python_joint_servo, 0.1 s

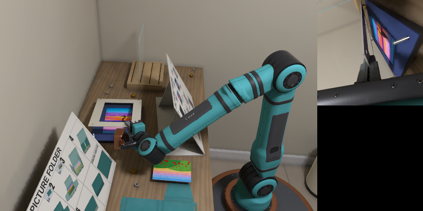R joints -64 1 127 -90 72 42, 502 423 92, 96 -19 -19, -17 14 -98, 2. Base. Camera -342 1015 1001, 59 -53 -61, -65 -76 4
arm.servo_j([-1.118, 0.012, 2.212, -1.571, 1.255, 0.732])
arm.gripper.move(0.002)
base.move(0.000, 0.000, 0.000)

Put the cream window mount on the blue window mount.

arm.servo_j([-1.119, 0.016, 2.218, -1.576, 1.256, 0.743])
arm.gripper.move(0.000)
